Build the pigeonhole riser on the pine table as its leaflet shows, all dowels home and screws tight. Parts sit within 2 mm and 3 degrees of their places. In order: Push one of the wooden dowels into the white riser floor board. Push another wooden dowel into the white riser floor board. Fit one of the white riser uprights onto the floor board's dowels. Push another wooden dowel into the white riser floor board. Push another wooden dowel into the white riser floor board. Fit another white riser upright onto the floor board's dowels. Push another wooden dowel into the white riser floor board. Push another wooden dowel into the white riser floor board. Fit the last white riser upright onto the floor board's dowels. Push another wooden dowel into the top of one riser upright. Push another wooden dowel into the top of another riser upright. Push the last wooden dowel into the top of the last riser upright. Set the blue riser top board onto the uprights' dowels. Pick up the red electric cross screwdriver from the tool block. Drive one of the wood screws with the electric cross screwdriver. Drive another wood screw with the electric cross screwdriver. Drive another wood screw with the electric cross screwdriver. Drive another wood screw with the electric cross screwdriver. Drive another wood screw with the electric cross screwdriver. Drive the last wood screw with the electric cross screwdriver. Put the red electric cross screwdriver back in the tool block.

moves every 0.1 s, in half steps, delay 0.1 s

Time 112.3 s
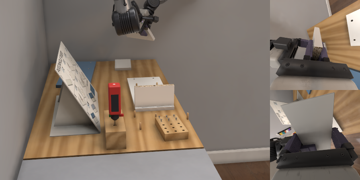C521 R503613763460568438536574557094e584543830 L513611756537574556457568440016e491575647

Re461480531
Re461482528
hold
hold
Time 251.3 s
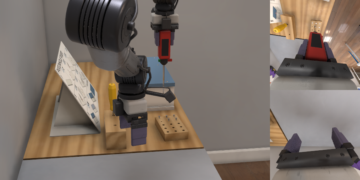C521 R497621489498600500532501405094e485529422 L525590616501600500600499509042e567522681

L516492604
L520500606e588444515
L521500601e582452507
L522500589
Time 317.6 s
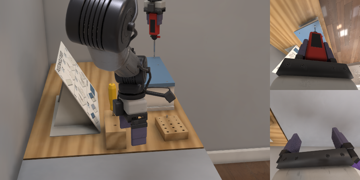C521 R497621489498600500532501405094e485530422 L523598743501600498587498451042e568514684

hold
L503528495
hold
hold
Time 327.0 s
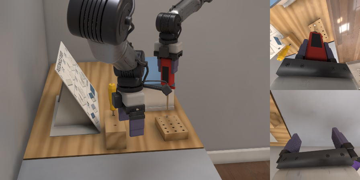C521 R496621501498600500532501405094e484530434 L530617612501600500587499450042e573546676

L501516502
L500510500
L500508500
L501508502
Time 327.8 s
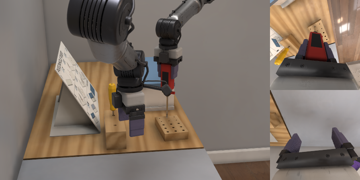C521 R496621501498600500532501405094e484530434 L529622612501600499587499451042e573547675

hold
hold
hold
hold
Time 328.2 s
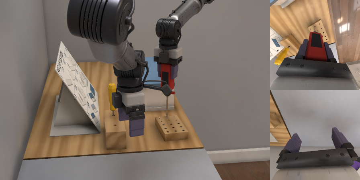C521 R496621501498600500532501405094e484530434 L530622612501600499587499451042e573547675

hold
L503506500
hold
L503508500
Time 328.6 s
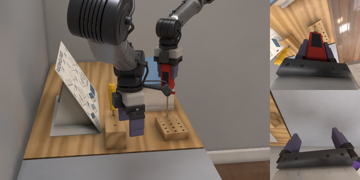C521 R496621501498600500532501405094e484530434 L530622612501600499587499451042e573547675

L501506502
L500500500
L500490500
L499480498
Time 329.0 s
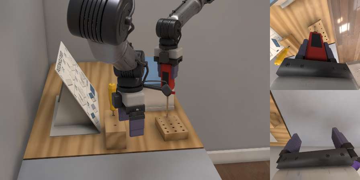C521 R496621501498600500532501405094e484530434 L530622612501600499587499450042e573547675

L500472500
L500464500
L497456502
L491444515
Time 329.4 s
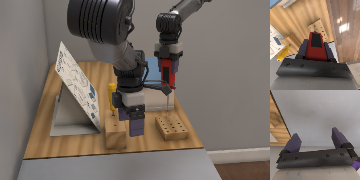C521 R496621501498600500532501405094e484530434 L530616612501600499587499450042e573546676

L486432531
L485418555
L480410575e518432552
L477418587
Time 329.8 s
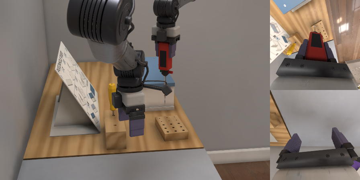C521 R496621501498600500532501405094e484530434 L527601621501600500587499450042e573538683

L478434591
L473454601
L470472610
L468490617
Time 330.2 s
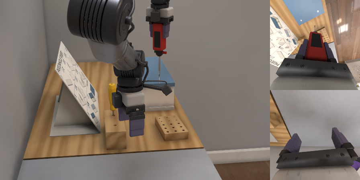C521 R496621501498600500532501405094e484529434 L523589638501600499587499451042e579522693

L467498620
L467500623
L467498623
L467498623
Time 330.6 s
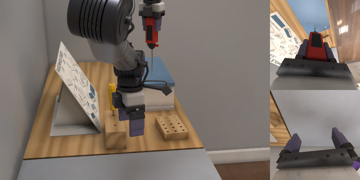C521 R496621501498600500532501405094e484529434 L516588666501600499587498450042e583511697

L465496620
L465496620
L463498618e484498502
L465500620e477508500
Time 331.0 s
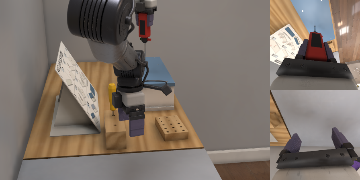C521 R496621501498600500532501405094e484530434 L509588691501600499587498450042e583506699

L464500623
L466498624
L467496623
L468498614
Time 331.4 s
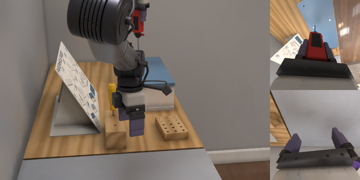C521 R496621501498600500532501405094e484530434 L502588717501600499587499450042e576508699

L468500602
L476500575
L483498546
L492500522
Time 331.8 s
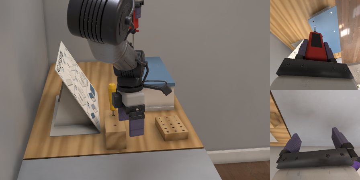C521 R496621501498600500532501405094e484530434 L497588735501600499587499450042e564510698

hold
L500498500
hold
hold
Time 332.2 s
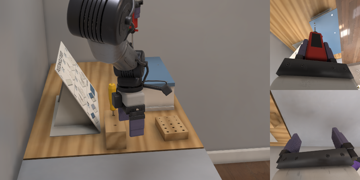C521 R496621501498600500532501405094e484530434 L496588738501600500587499450042e561511698

hold
L499508506
L500514513
L500516510
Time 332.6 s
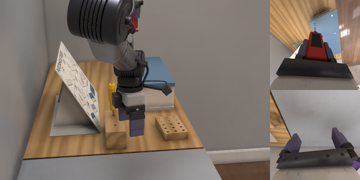C521 R496621501498600500532501405094e484530434 L496589738501600499587499451042e561511698

L498512504
L497512500
L498510501
L501506502
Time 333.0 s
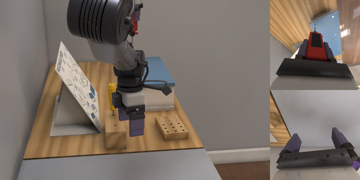C521 R496621501498600500532501405094e484530434 L496593739501600500587499450042e559513697

hold
hold
hold
L498502501
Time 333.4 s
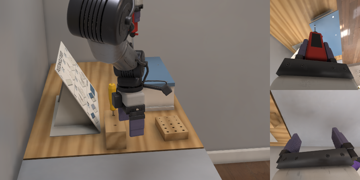C521 R496621501498600500532501405094e484530434 L496593739501600500587499450042e558514696

L498510501
L499516498
L500516500
L501512502
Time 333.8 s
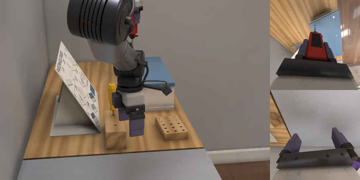C521 R496621501498600500532501405094e484530434 L496596739501600499587499450042e557515696

L501506502
hold
L502506499
hold
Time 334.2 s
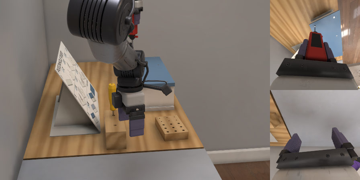C521 R496621501498600500532501405094e484530434 L496596739501600499587499450042e556515695

hold
hold
L500508500
L500512500
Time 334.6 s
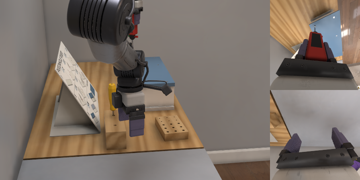C521 R496621501498600500532501405094e484530434 L496596739501600499587499451042e556515695

L502518499
L502522499
L502526496
hold
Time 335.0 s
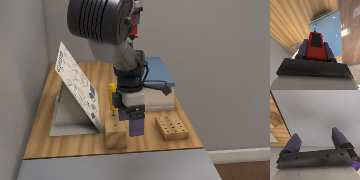C521 R496621502498600500532501405094e484530434 L495597740501600498587498451042e555516695

L503528495
hold
hold
L502528496
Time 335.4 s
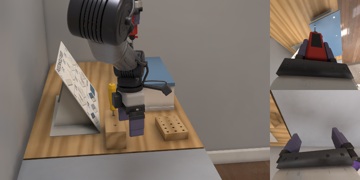C521 R496621502498600500532501405094e484530434 L495597740502600498587497451042e554516695

hold
L502528496
hold
L503528495
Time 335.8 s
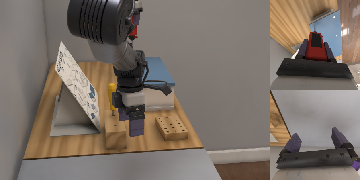C521 R496621502498600500532501405094e484530434 L495597740502600497587497451042e554516694

hold
hold
L503528498
hold
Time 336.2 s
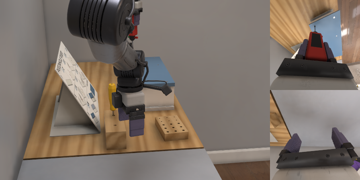C521 R496621502498600500532501405094e484530434 L495598740502600498587497451042e554516694

L502528496
hold
L502528496
hold
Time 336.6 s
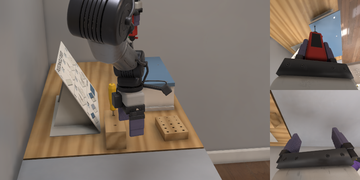C521 R496621502498600500532501405094e484530434 L495598740502600497587497451042e554517694

L503528495
L503528495
hold
L502528496
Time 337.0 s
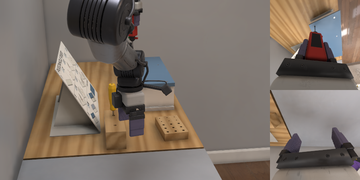C521 R496621502498600500532501405094e484530434 L495599740502600497587497451042e554517694

L502528496
L502528496
hold
L502528496
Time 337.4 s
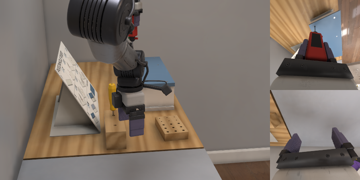C521 R496621502498600500532501405094e484530434 L495599740502600497587497451042e553517694

L502528496
hold
L503528495
hold
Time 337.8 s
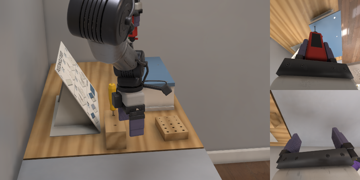C521 R496621502498600500532501405094e484530434 L495599740502600497587497451042e553517694

L503528498
L503528498
L502528496
hold
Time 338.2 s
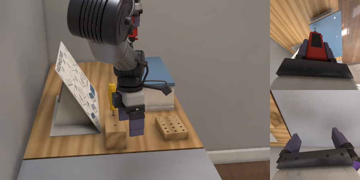C521 R496621502498600500532501405094e484530434 L495600740502600497587497451042e553517694

L502528496
hold
L503528495
L503528495
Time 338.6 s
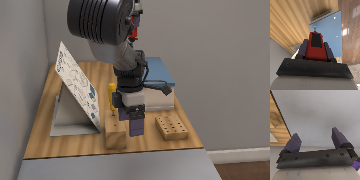C521 R496621502498600500532501405094e484530434 L495600740502600497587497452042e553518694

hold
L503528498
L502528496
L502528496
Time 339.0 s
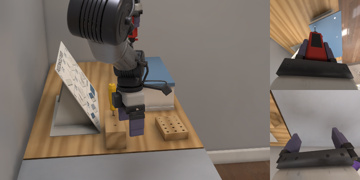C521 R496621502498600500532501405094e484530434 L495600740502600497587497452042e553518694

hold
hold
L505528496
hold
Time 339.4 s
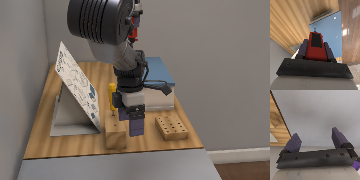C521 R496621502498600500532501405094e484530434 L495600740502600497588497452042e552518693

L502530496
L502530496
hold
hold
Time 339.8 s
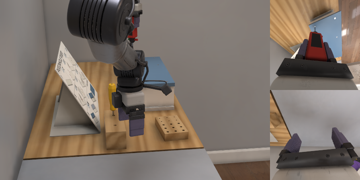C521 R496621502498600500532501405094e484530434 L495601740502600497588497453042e552518693

L503522495
L503514495
L503498498
L500476497
L498440478501500502500
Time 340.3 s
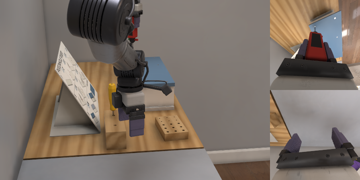C521 R496621501498600500532501405094e484530434 L495600739501600499587498451042e554517694

L500410454500494500500e567458526
L502402435500492500500e571462523
L499406422498490501500e560476514
L495420413498490501500e549482507
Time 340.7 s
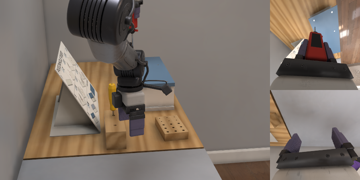C521 R496621501498600500532501405094e484530434 L495585731501600500588499453042e566510698

L494436405499490498500
L488460392499490498500
L484476380499490498500
L488490372499490498500
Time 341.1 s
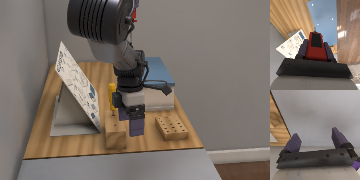C521 R496621501498600500532501405094e484529434 L494571711501600500592500460042e573507700

L489496371498490501500
L489500371498490501500
L487500370499490498500e467534488
L485498369499490498500
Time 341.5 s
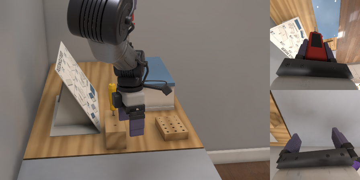C521 R496621501498600500532501405094e484529434 L491570688500600500594500465042e571509699

L488500369500490500500
L489500373500490500500
L488500375497490500500
L488498375497490500500e431544465
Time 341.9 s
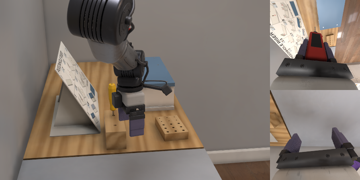C521 R496621501498600500532501405094e484530434 L488571658501600501596499473042e560517695

L488496375500490500500e427548456
L491498372500490500500
L491498372500490500500
L489498371500490500500
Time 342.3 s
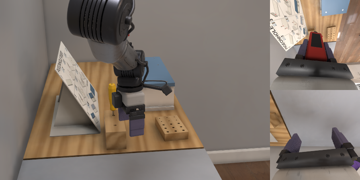C521 R496621501498600500532501405094e484529434 L485570635501600500598499479042e545526687

L486500373498490501500
L487510380497490500500
L490526391499490498500
L492554407500490500500
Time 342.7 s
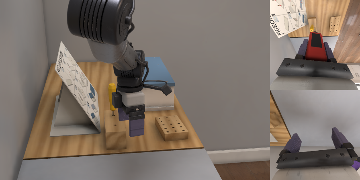C521 R496621501498600500532501405094e484530434 L482571605501600500599499487042e527534672

L496580424500490500500
L500600439500492500500
L499608447498492501500
L499610450498490501500
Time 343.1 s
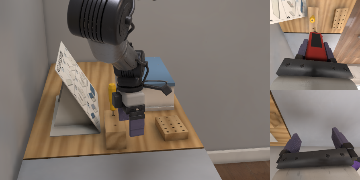C521 R496621501498600500532501405094e484530434 L481587588501600500600499494042e521542658

L497602454500490500500
L496576462500494500500e503530452
L495546474498496501500
L497520490
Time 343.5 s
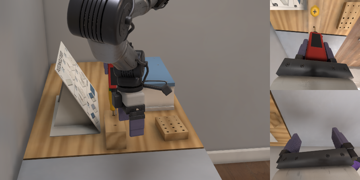C521 R496621501498600500532501405094e484530434 L480607578501600500600499500042e521549647

hold
hold
hold
hold
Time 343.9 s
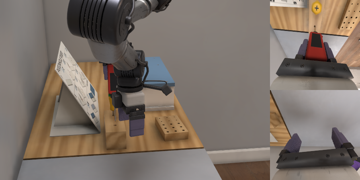C521 R496621501498600500532501405094e484530434 L480610576501600500600499501042e521550646

L499502498
L499506496
L499510496502500499500
L499514496
L498516497
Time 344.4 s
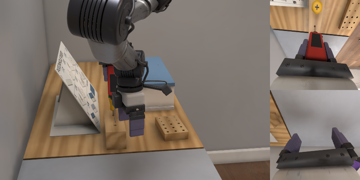C521 R496621501498600500532501405094e484530434 L480612576501600500600499501042e521550645

L499516498
L499510498
L500506500
L500502500
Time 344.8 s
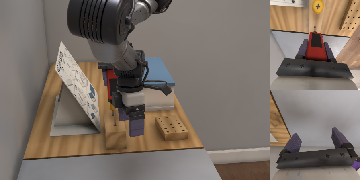C521 R496621501498600500532501405094e484530434 L479615575501600500600499501042e521551643

hold
hold
L500504500
L500514500
